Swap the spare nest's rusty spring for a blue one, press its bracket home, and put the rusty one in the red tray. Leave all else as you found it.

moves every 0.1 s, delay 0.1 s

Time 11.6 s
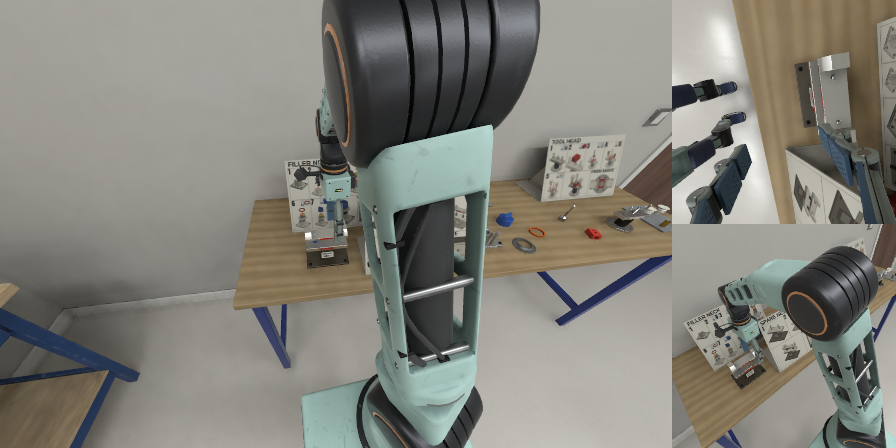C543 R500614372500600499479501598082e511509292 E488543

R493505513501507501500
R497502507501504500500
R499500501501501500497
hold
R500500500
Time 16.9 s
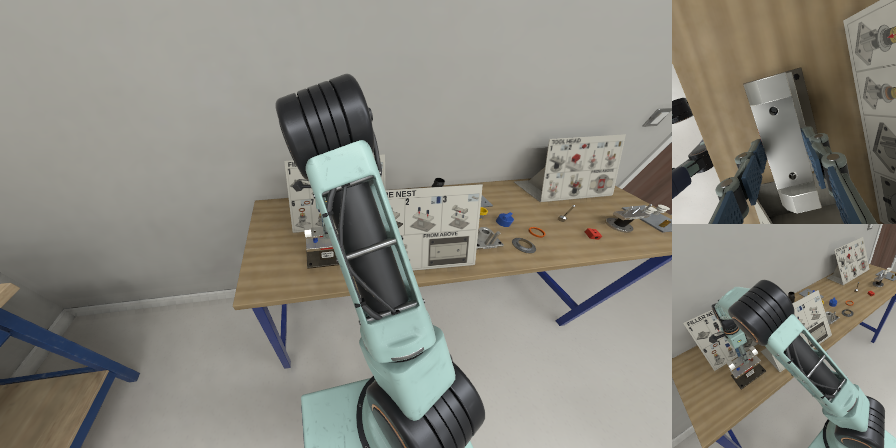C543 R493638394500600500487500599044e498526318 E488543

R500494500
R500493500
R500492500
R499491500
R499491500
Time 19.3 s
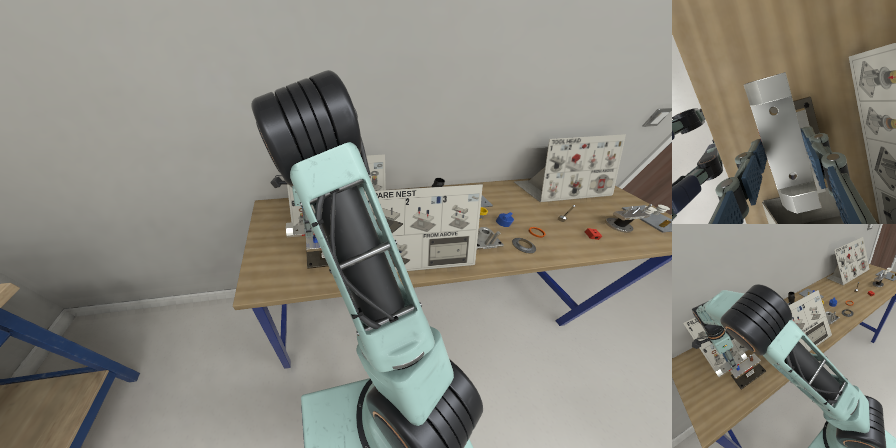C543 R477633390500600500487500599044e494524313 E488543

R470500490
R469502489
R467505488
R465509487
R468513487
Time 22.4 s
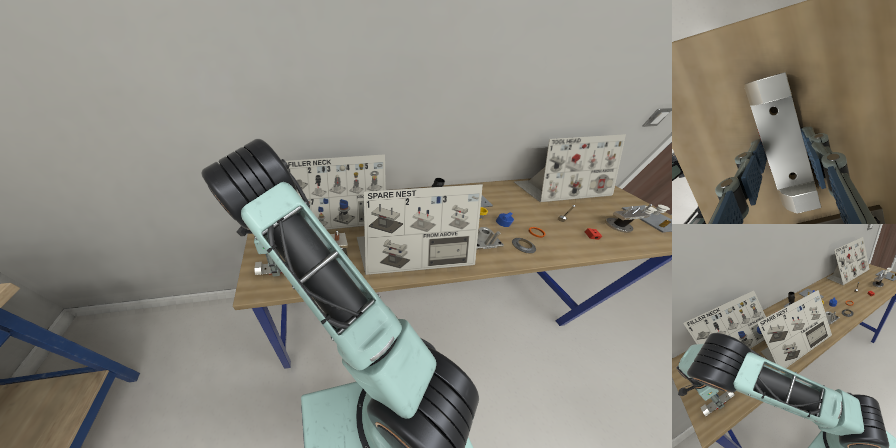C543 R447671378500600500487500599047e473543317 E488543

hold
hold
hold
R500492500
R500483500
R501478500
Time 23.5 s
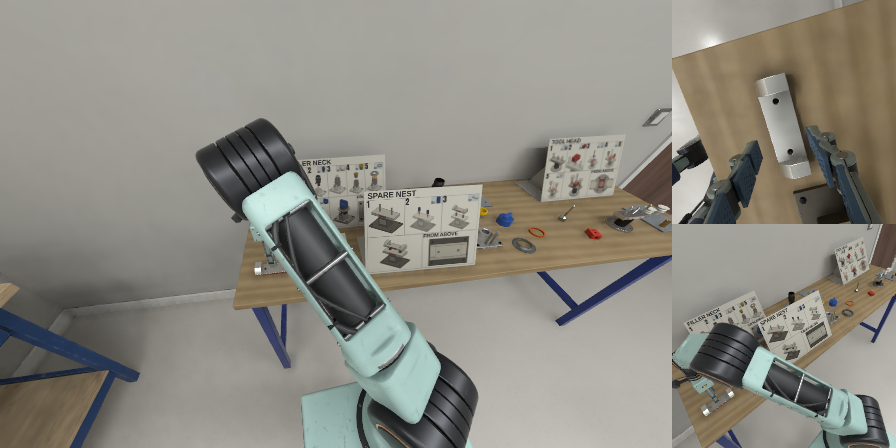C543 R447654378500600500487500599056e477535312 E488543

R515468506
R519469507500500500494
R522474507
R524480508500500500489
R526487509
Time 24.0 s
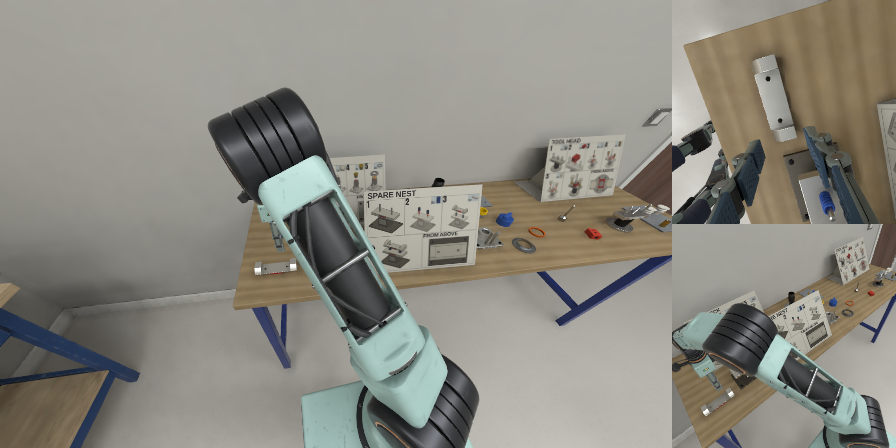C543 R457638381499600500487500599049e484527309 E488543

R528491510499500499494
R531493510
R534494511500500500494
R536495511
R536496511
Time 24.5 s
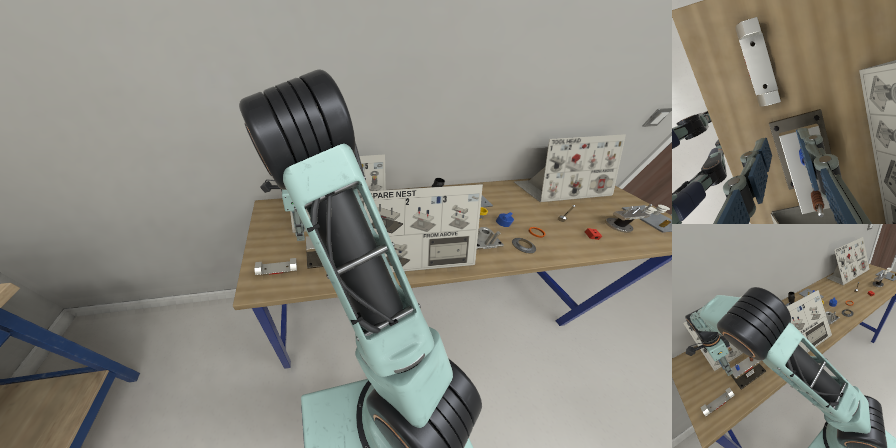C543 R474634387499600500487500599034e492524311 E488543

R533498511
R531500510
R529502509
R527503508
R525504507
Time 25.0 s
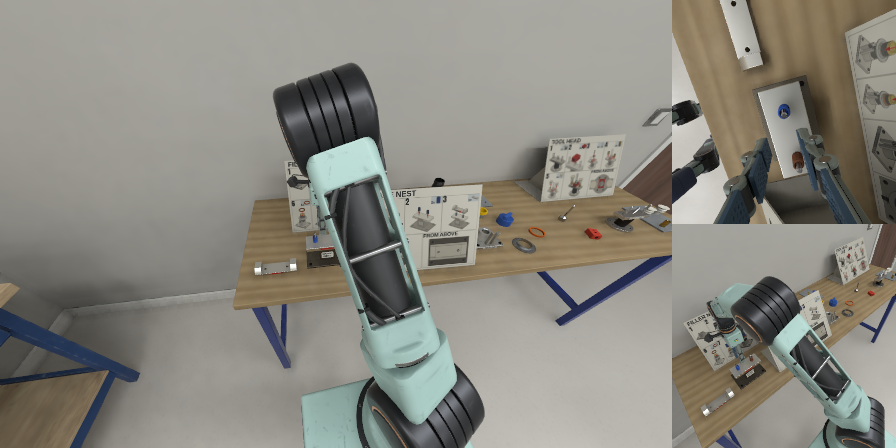C543 R492633392499600500487500599034e498523314 E488543

R523505506
R520505505
R518504505
R511503503
R503501501
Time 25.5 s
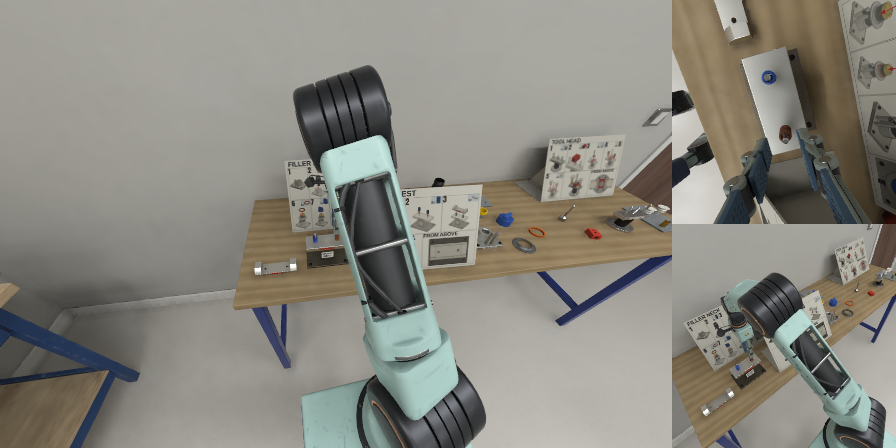C543 R503636395499600500487500599034e503524318 E488543

hold
hold
R500504500
R500509500
R500513500
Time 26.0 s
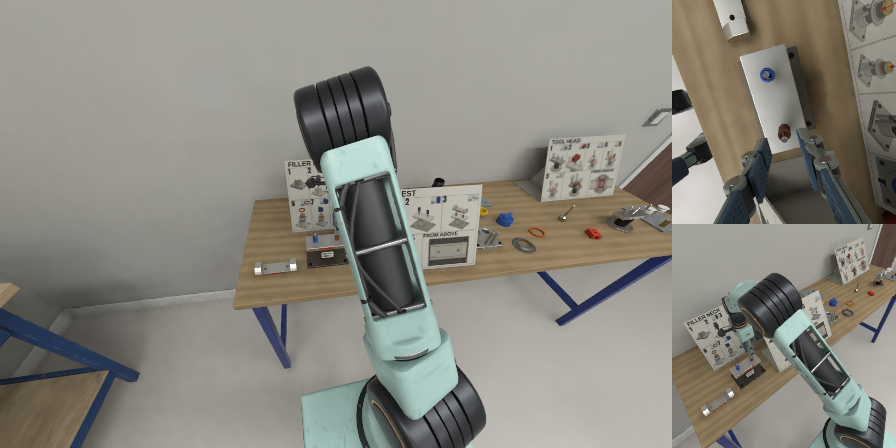C543 R503637395500600500487500599034e503524318 E488543

R500514500
R499514500
R499513500
R500512500
R501510500
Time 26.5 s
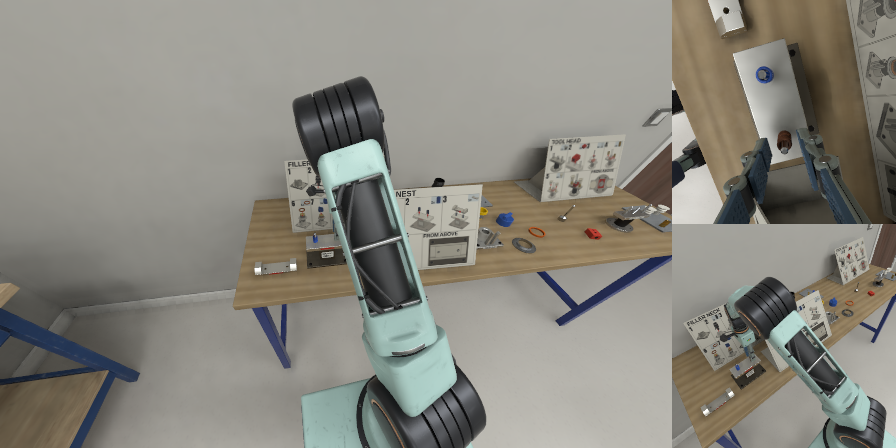C543 R503644395500600500487500599034e502527321 E488543

R500506500
hold
R500500500
hold
R501500500500500500475
hold
R500500500
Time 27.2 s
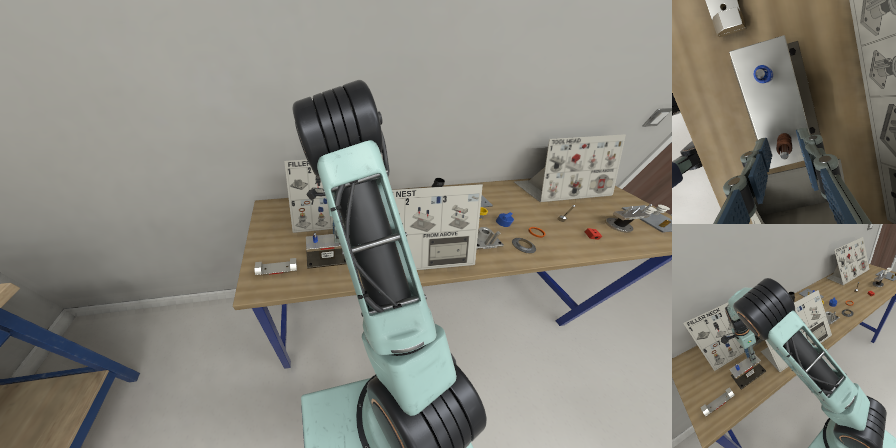C543 R503647395500600500487500599034e501528322 E488543

hold
hold
hold
hold
hold
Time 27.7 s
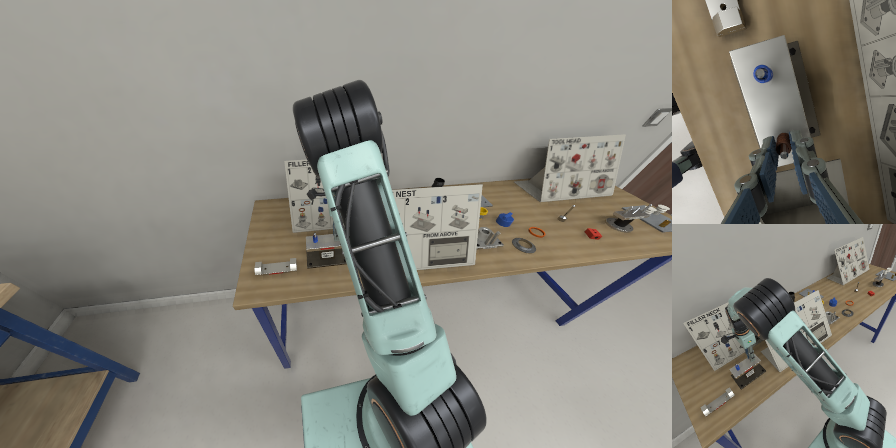C543 R503647395500600500487500599017e501528322 E488543

R500498500
R500497500
R500495500
R499493500
R499491500
R500490500
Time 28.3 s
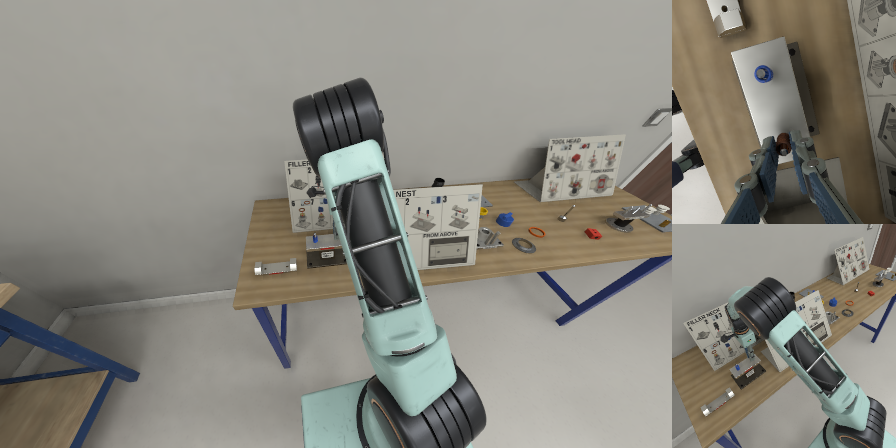C543 R503645395500600500487500599017e502527321 E488543

R500488500
R500487500
R499485500
R500483501
R500480500
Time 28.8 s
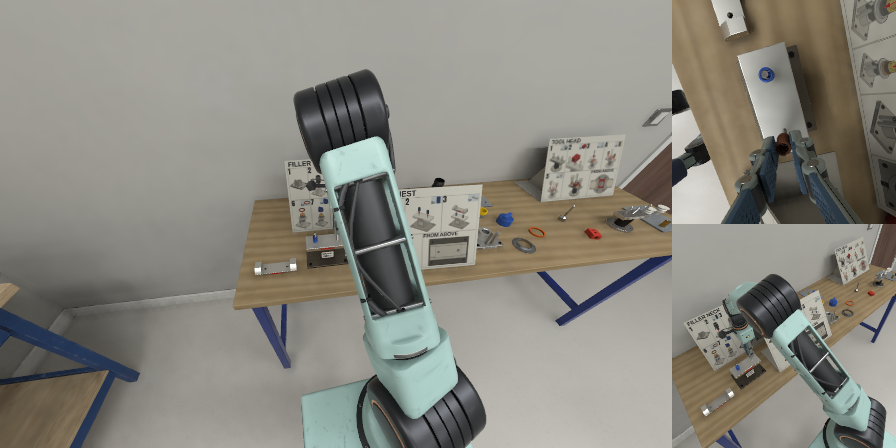C543 R503639395500600500487500599017e503524319 E488543

R500478500
R500474500
R500471500
R500467500
R500466500
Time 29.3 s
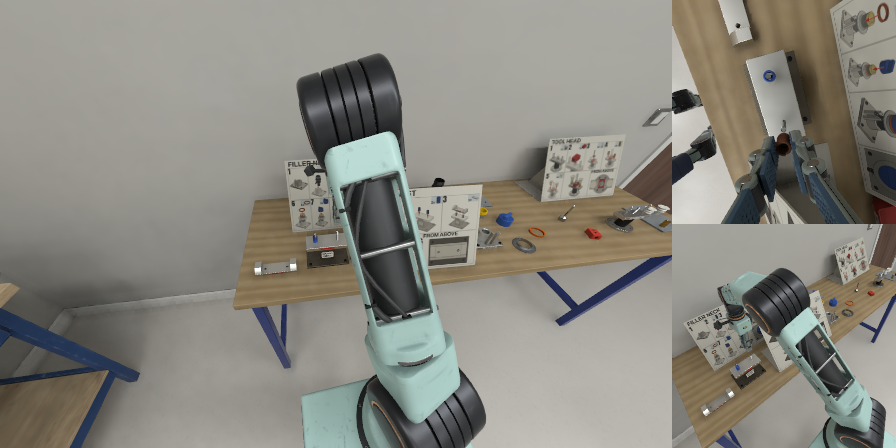C543 R503626395499600500487500599017e504521314 E488543

R500464500
R500465500
R501468500
R501470500
R500476500
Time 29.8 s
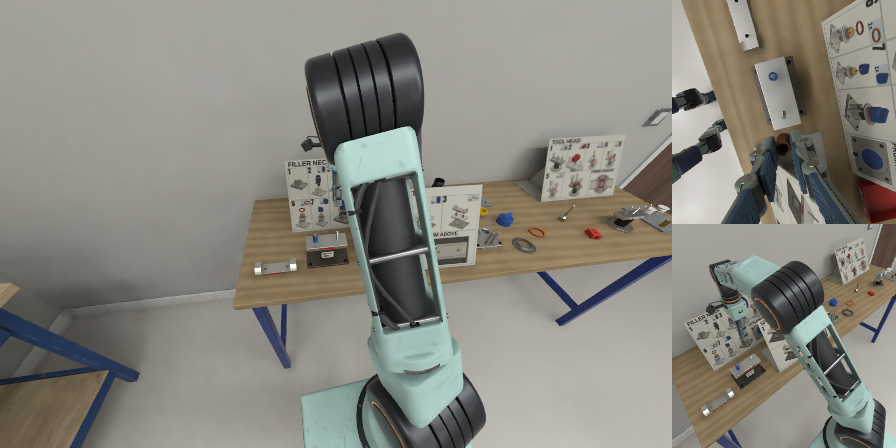C543 R503605395500600500487500599017e507517310 E488543

R499482500
R499488500
R500492500
R500496501
hold
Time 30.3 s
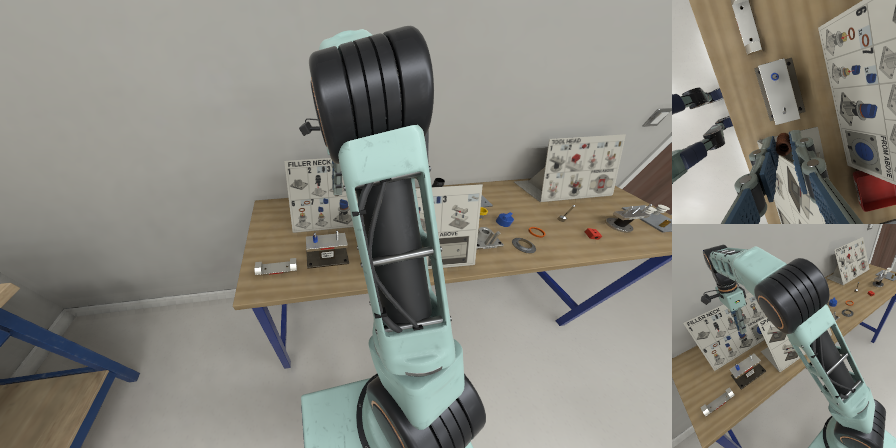C543 R503596395500600500487500599017e508516308 E488543

hold
hold
hold
B499499500
B500497500
B501494500
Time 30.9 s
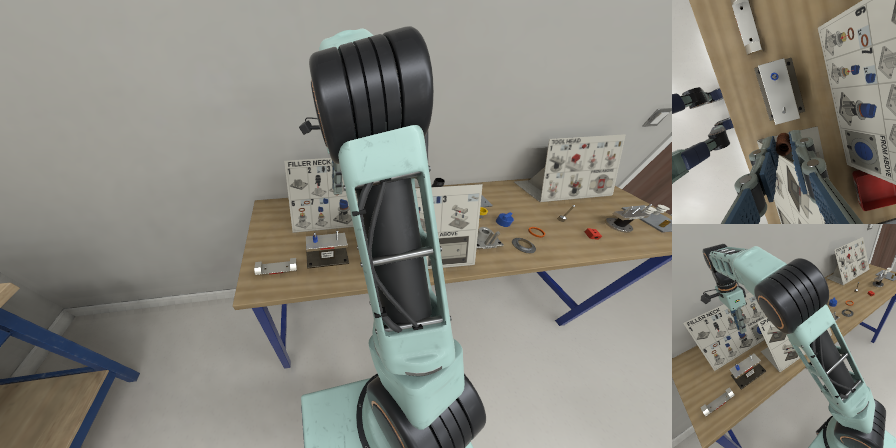C543 R503596395500600500487500599017e508516309 E488543

B501491500
B501489500
B501486500
B501484500
B501482500
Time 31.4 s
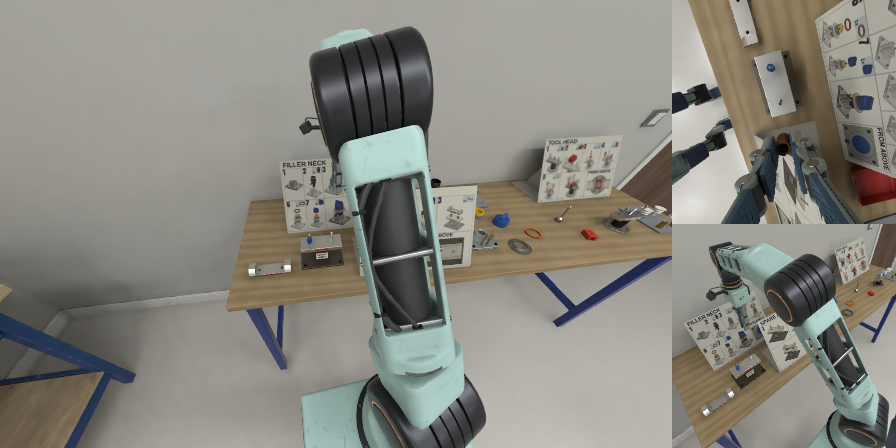C543 R503596395500600500487500599017e507516308 E488543

B502480500
B502478500
B502476500
B502474500
B503472500
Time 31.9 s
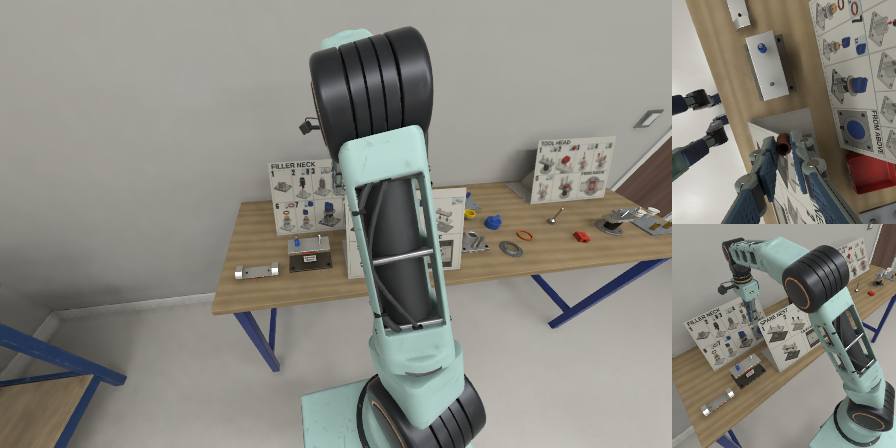C543 R503596395500600500487500599017e508516309 E488543

B503470500
B503468500
B503467499
B503466499
B503466500
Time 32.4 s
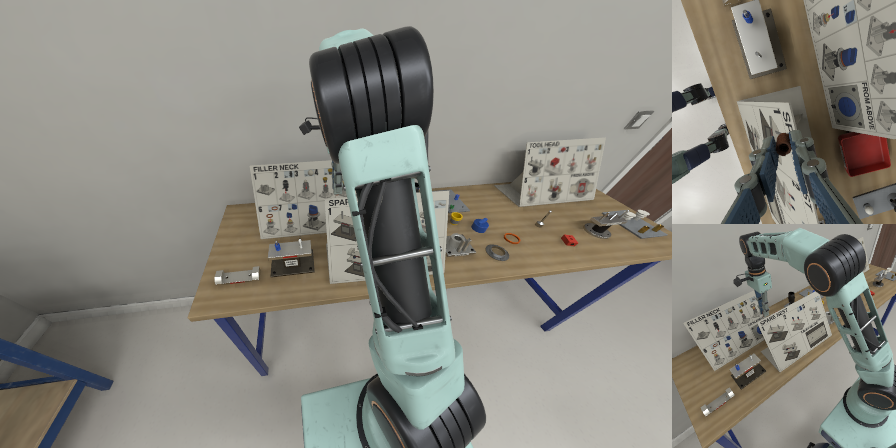C543 R503596395500600500487500599017e506516308 E488543

B503464500
B503463500
B504461500
B504461500
B503462500
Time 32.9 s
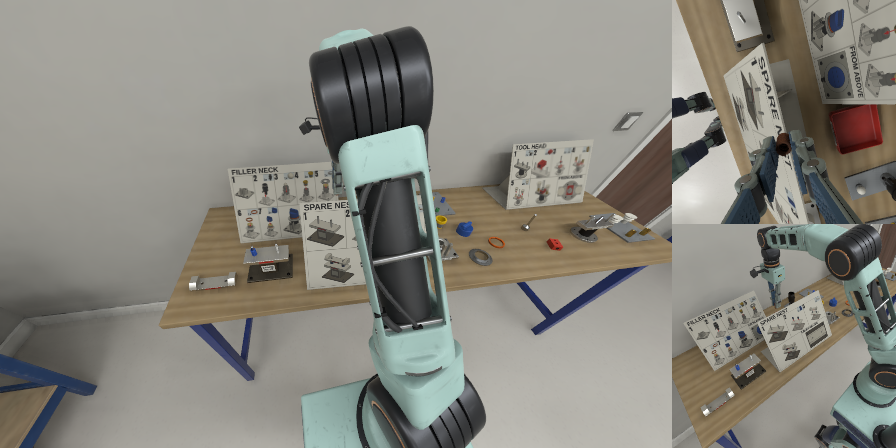C543 R503596395500600500487500599017e506516308 E488543

B503461500
B504460500
B504460500
B504460500
B503460500
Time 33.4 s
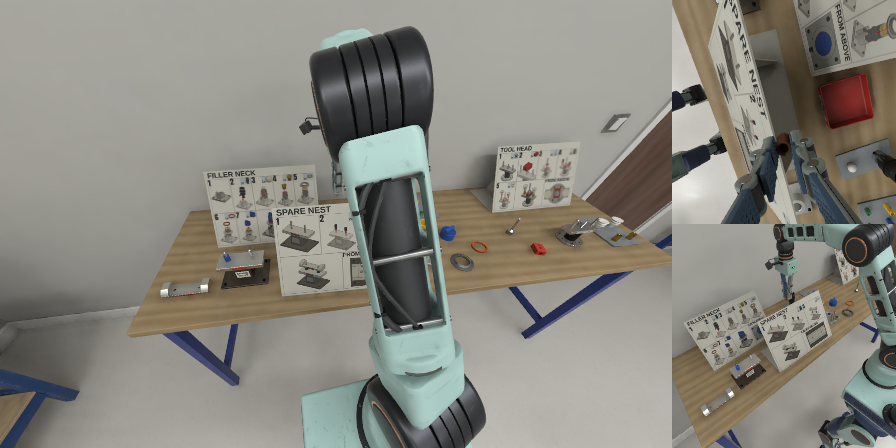C543 R503596395500600500487500599017e506516308 E488543

B503462499
B503461499
B504463500
B504464500
B503465500
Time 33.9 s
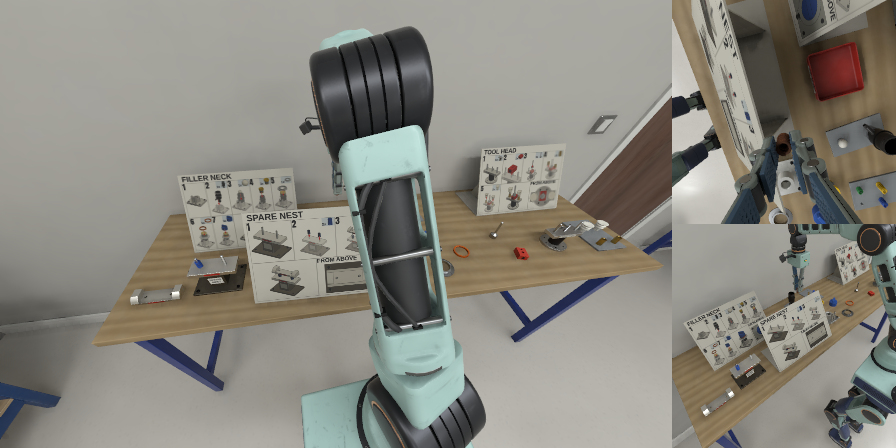C543 R503596395499600500487500599017e508516309 E488543

B503466500
B503467500
B503468500
B503470500
B502472500
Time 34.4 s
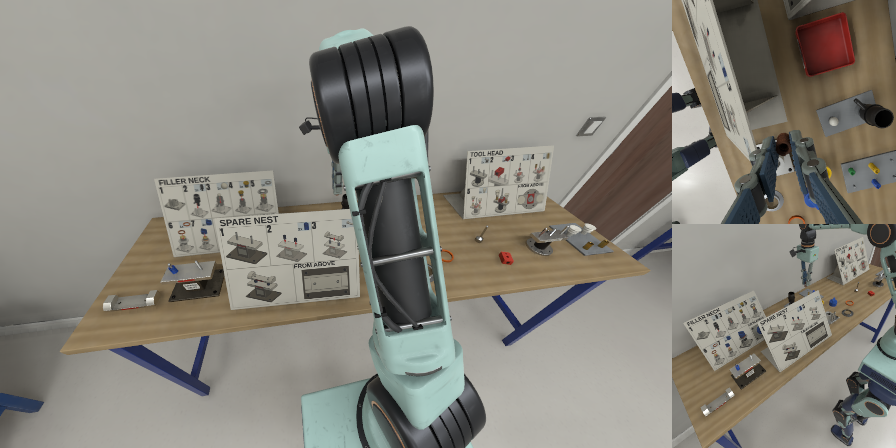C543 R503596395499600500487500599017e506516308 E488543

B502473500
B502475500
B502477500
B502480500
B502482500
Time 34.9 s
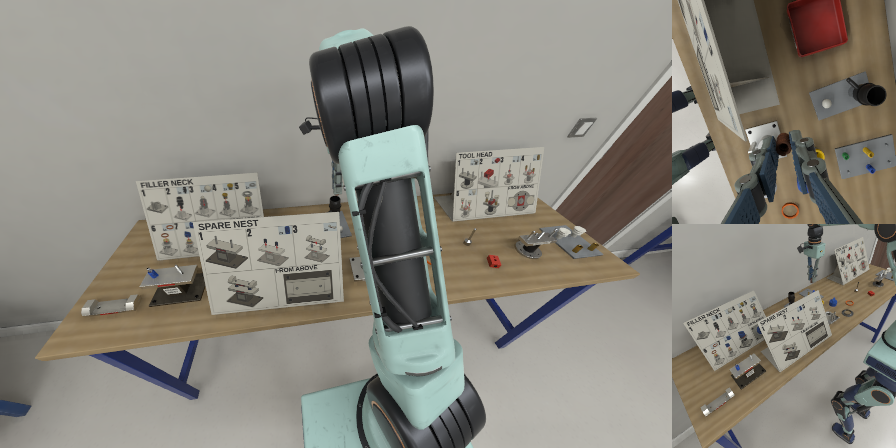C543 R503596395499600500487500599017e507516308 E488543

B502484500
B501486500
B501489500
B501491500
B500494499
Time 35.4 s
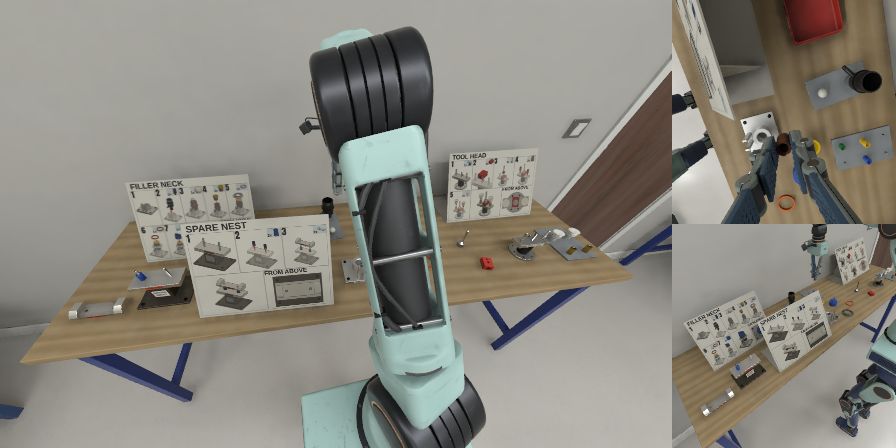C543 R503596395499600500487500599017e507516308 E488543

B500496500
hold
hold
hold
hold
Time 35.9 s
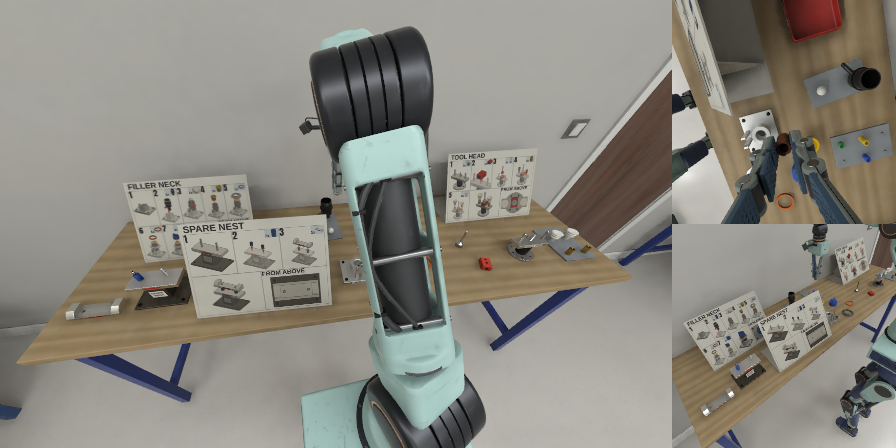C543 R503596395500600500487500599017e508516308 E488543

hold
R492500505500499500500
R484501510501498500500
R478502514501497500500
R477503515501496500500
R476504515501496501500
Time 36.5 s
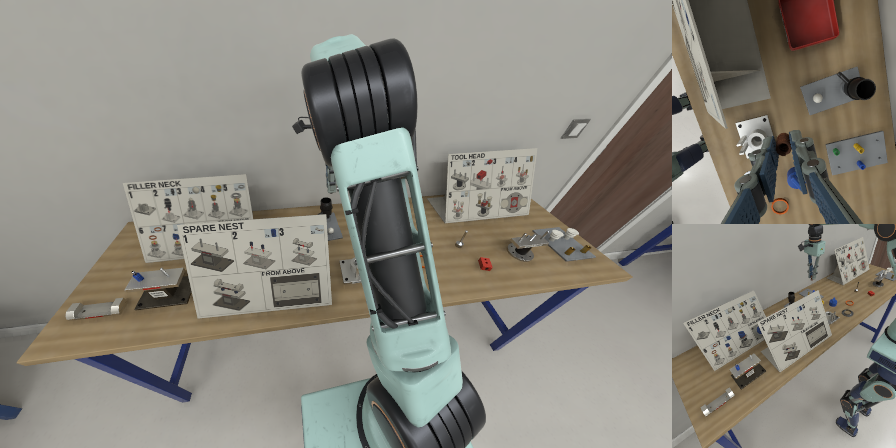C543 R497596399500600500484500599017e505519312 E488543

R474505515502496501500
R473505515502496501500
R472506514502496501500
R471509513502496501500
R470511512502495500500
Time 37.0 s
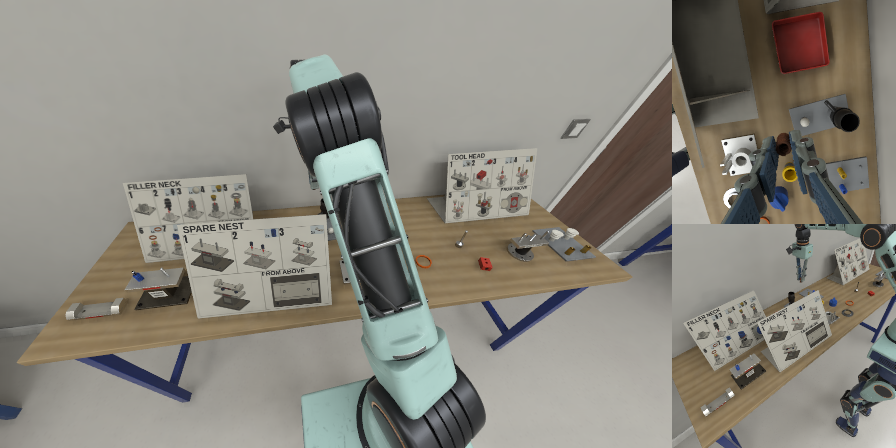C543 R483599407499600502477497597017e500526320 E488543

R469515512502495500500
R468519511502495501500
R468523510501495501500
R469526509502495501500
R471529508502495501500
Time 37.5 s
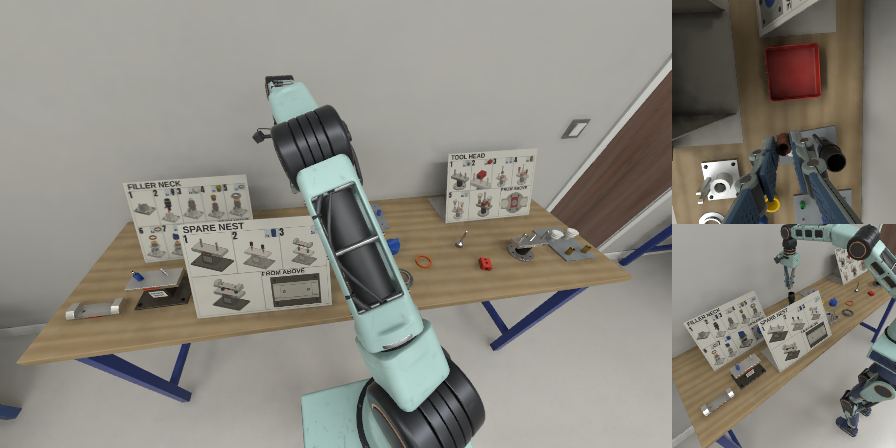C543 R466608414498600504468495595017e492537327 E488543

R476529506502495501500
R482528504502496501500
R485529502502496501500
R487530501502495501500
R489530502502495501500
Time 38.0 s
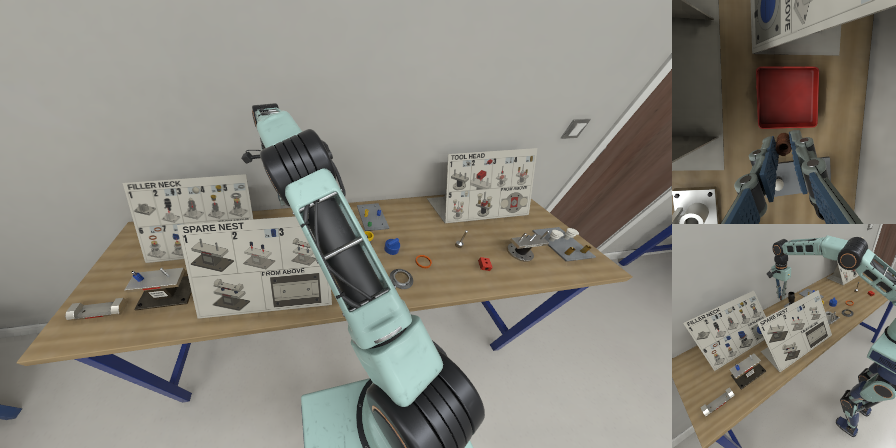C543 R453624417497600507460492591017e487545330 E488543

R491531501501496501500
R493530500501496501500
R495529500501496500500
R496526501501497500500
R497524501501497501500
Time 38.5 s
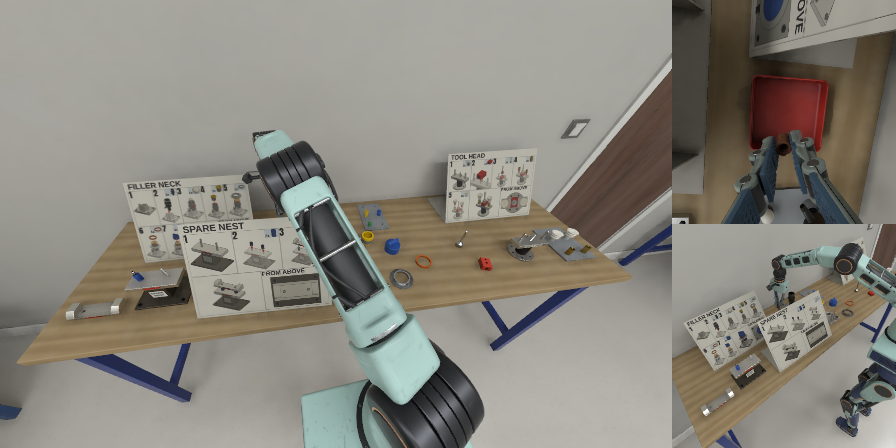C543 R449641417495599509452490587017e484550332 E488543

R499522500501497501500
R500513500
hold
hold
hold
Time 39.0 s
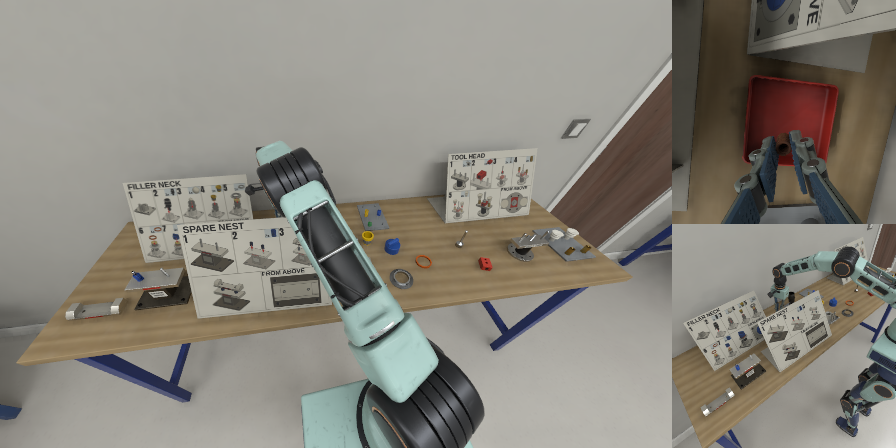C543 R448650417494599510449488585017e483553333 E488543

hold
hold
R500499501
hold
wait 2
R500506500
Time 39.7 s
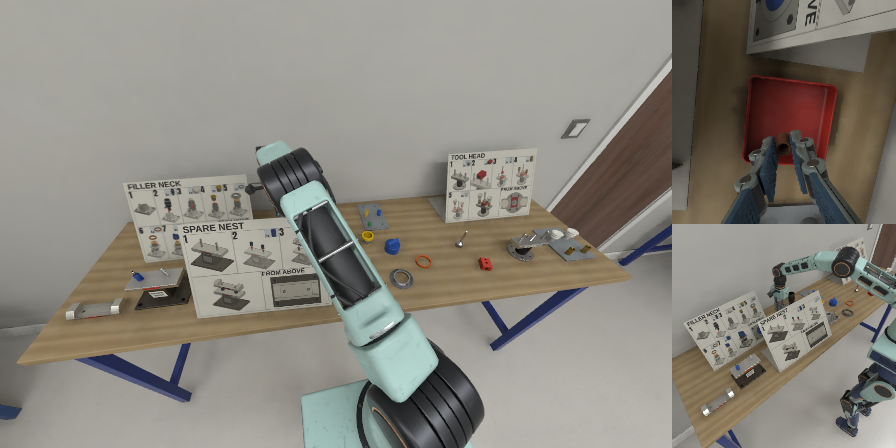C543 R448649418494599510449488585017e483553333 E488543

R500511500
R499515501
R499515501
R499517501
R499518501
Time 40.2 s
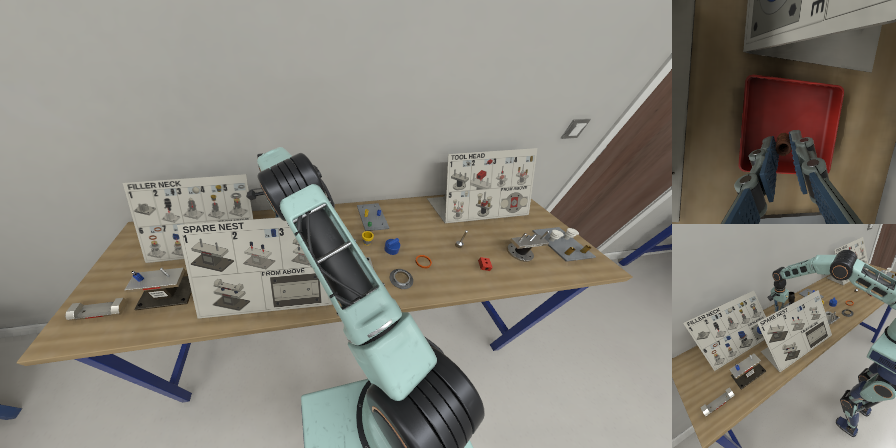C543 R448656418494599510449489585017e482556334 E488543

R499518502501500500500
R499516501
R499515500
R499511501
R500506501
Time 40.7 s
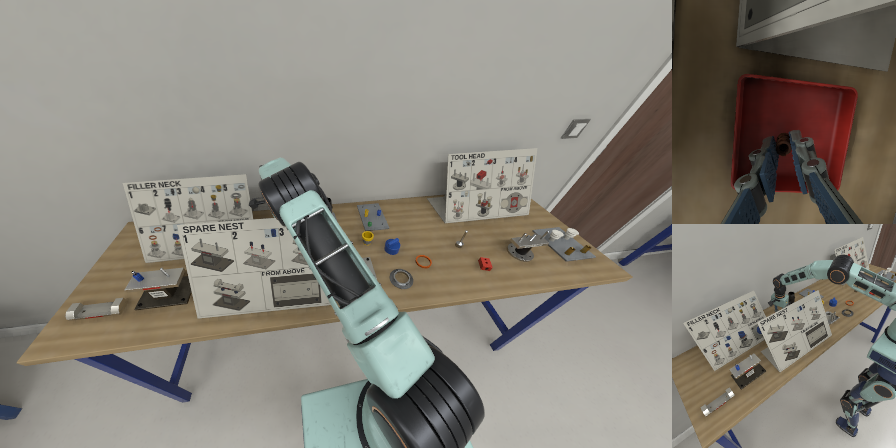C543 R447665418494599510449488585017e481561336 E488543

hold
hold
hold
R500500500500500500517
hold
hold
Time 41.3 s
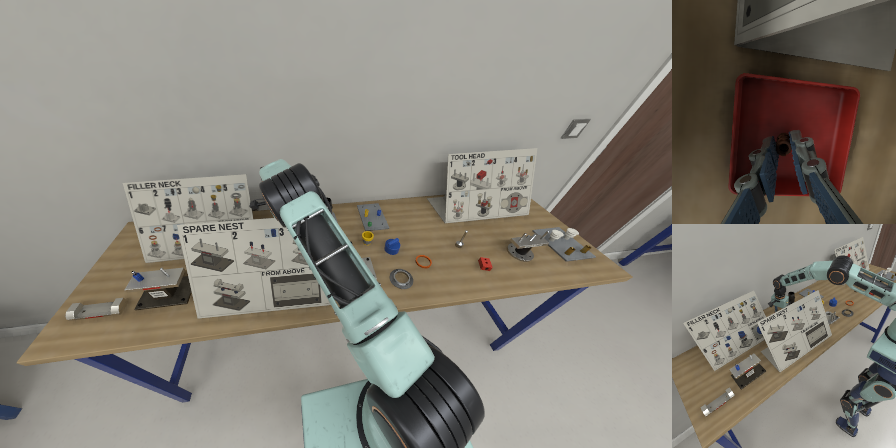C543 R447666419494599510449488585017e481561336 E488543

hold
hold
hold
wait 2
R500490499500499499500
R501480498500497499500
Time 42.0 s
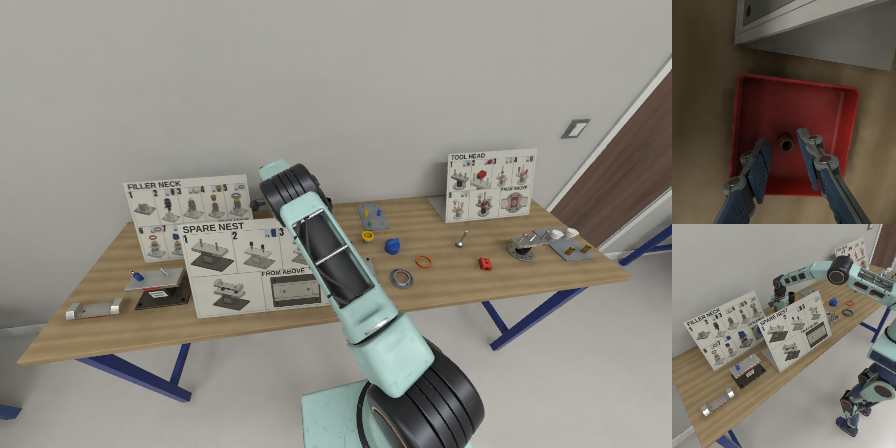C543 R447666419494599510449488585034e481561336 E488543

R502476497501496499500
R502475498501496499500
R501474498501495498500
R502475498501495498500
R503475499501495498500
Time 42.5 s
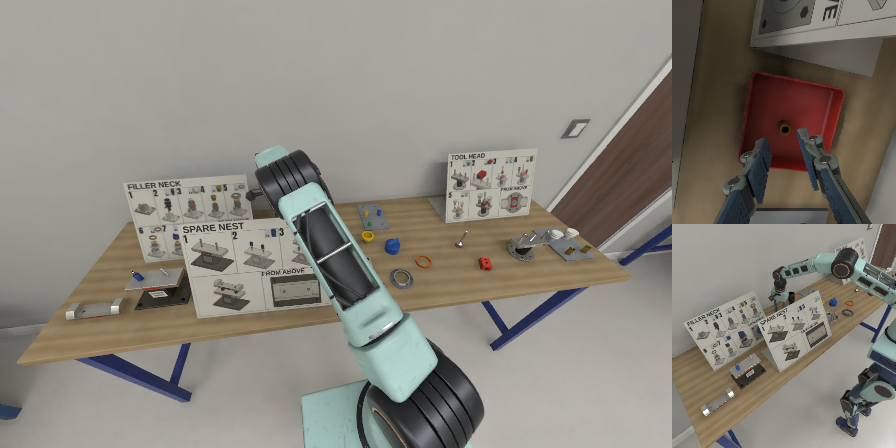C543 R448652418496599512442488580034e482554333 E488543

R505475501501495498500
R510477503501495498500
R516477505501494498500
R523477506502494498500
R529478506502494498500
